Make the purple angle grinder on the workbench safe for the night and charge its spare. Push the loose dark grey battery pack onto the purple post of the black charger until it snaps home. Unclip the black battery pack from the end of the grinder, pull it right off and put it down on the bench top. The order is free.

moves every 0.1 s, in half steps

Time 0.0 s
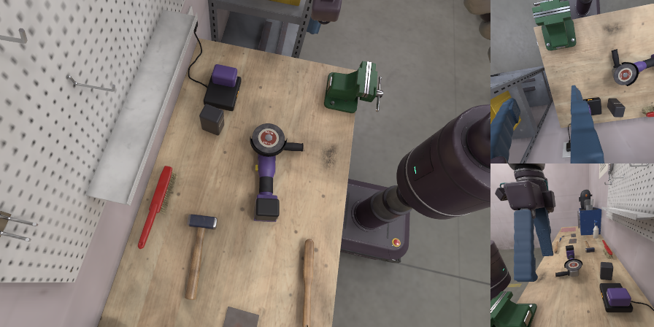C569 R557687431500600500478500402116e603597397

R503496497500500500468
R489506483501502504500
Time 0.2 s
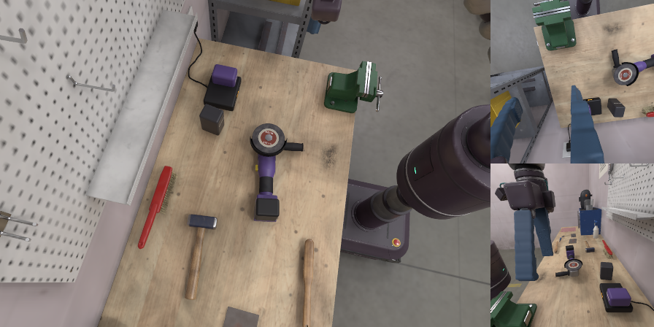C569 R556687431500600500478500402104e603598397

R467522465504502513500
R449532447506504517500
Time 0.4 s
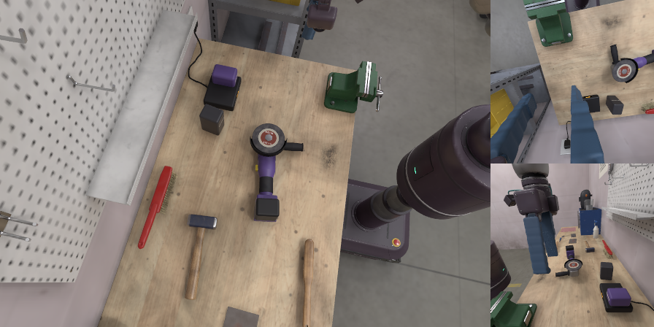C569 R552691426495600502477501403084e603597395

R437536438506506523500
R434538435506506525500
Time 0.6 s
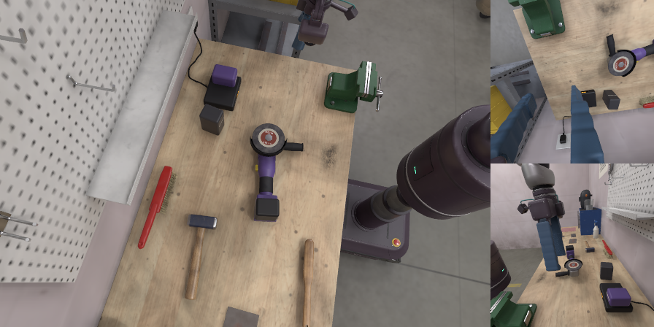C569 R544695420488599505475502403084e603597391

R439536434506506525500
R440536433506504525500
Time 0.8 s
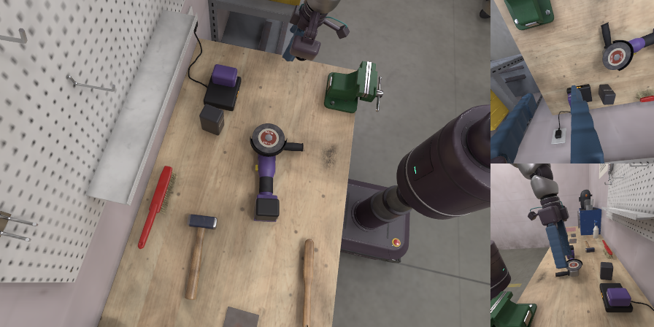C569 R537700413480598508472502404084e603597387

R437536433506504525500
R434536433504506527500
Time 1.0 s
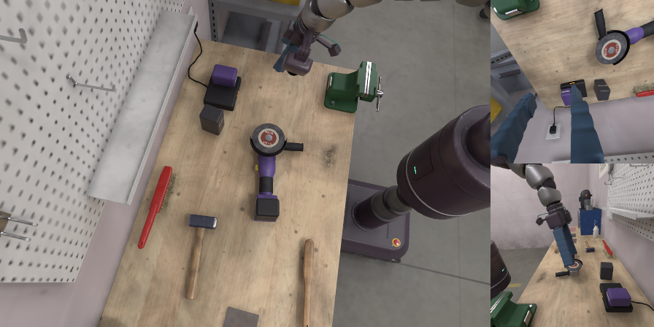C569 R530704406473596511470503405084e601598382

R433538434504506527500
R434538438504504527500
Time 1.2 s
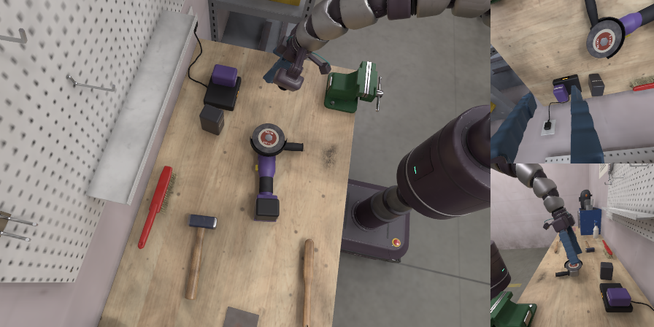C569 R522709399465593515468503405084e598601377

R433540440504504527500
R433542440504504527500
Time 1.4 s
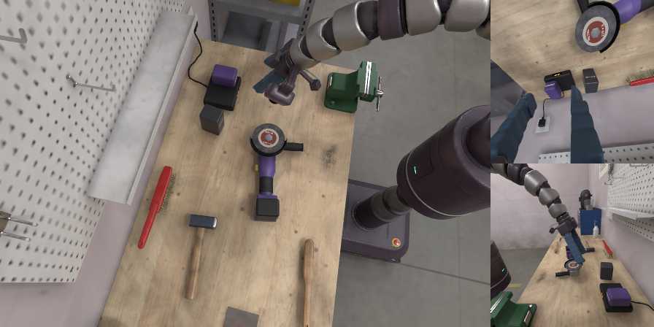C569 R515714393458589517466502406084e594604370

R437542441504504524500
R433538443504504524500
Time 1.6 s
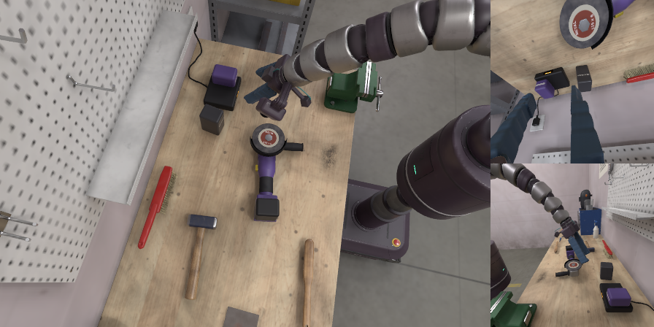C569 R507718387451585520464502407084e589609363

R430538445504504524500
R426540447504502521500
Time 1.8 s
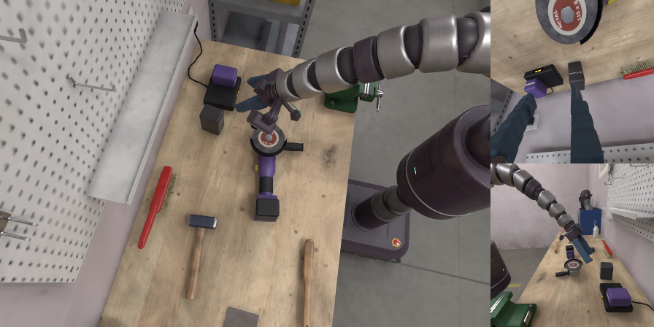C569 R499723382446581523462501407084e585616355

R426538452503502517500
R433536460502500513500
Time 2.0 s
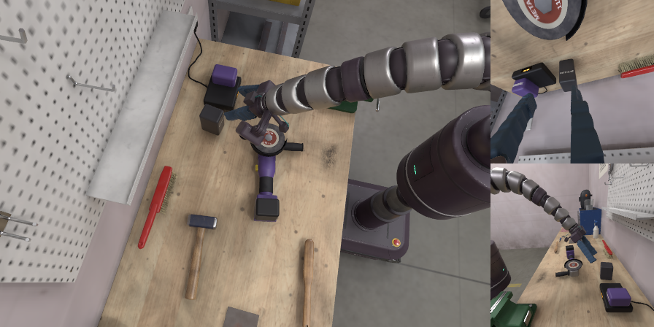C569 R491728377443578525461501408084e580624349

R443528469
R463518480499498507500
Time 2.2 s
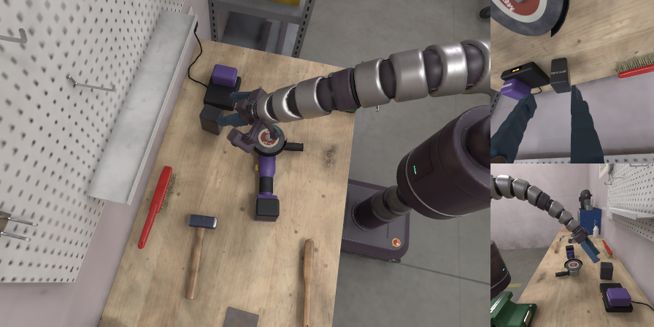C569 R485731374442578526461501408084e578632348

R484504493
R499496499
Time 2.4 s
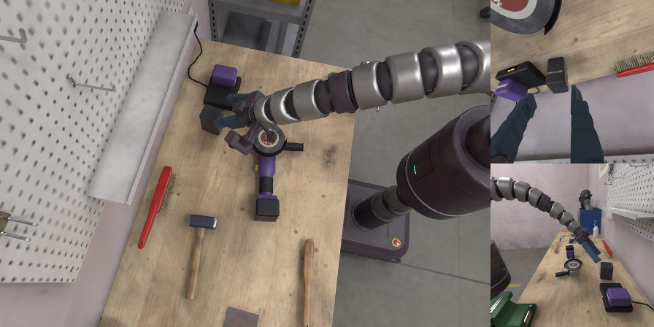C569 R484731374441577525461500408084e577634348

hold
hold
